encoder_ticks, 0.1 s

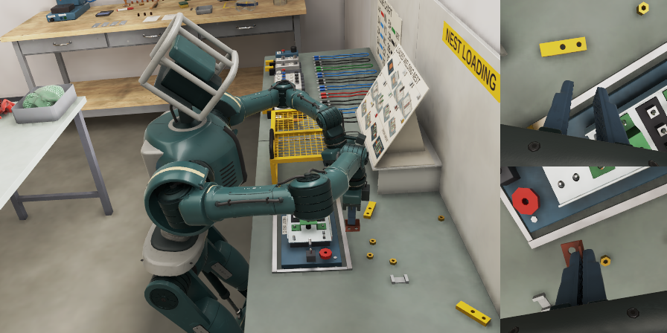R joints 101 14 -107 89 -78 75 79, 452 -7 108, -2 1 -100, 11 99 1, 2. L joints 76 54 -76 118 76 -79 23, 450 170 120, 25 -19 -95, -65 -76 -2, 24. Torso joints 379. Base. Camera 381 -1114 986, -15 84 -52, 99 11 -11
3196,2202,829,3066,1166,2907,2944,2,2911,2659,1180,3390,2909,1148,2308,24,379,0,0,2048

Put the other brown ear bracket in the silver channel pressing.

3200,2216,833,3102,1153,2912,2860,0,2904,2632,1181,3358,2868,1160,2371,24,379,0,0,2048
